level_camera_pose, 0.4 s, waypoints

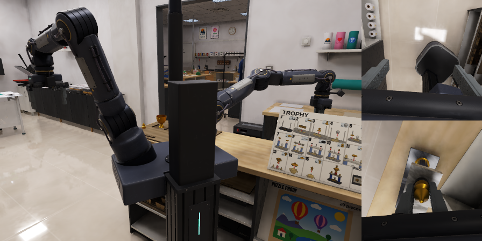R 709 306 1096, 0 100 0, -4 0 -100, 25. L -546 177 899, 0 100 0, 58 0 82, 110. Base. Camera 1361, 0 27 96, 100 0 0
R677577524500600500496500400025 L363544475500600500558500582110 B500500500

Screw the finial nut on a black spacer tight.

R678577524501600500416501446000 L364544475
